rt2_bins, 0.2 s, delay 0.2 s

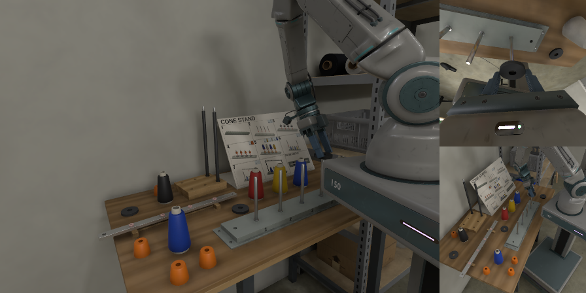R 63 -277 175, -24 36 -90, -83 -55 0, 55. Base. Camera 534 410 392, -18 -96 -23, -98 20 -5

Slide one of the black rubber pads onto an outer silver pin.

0 128 128 109 128 128 128 151 128 128 128
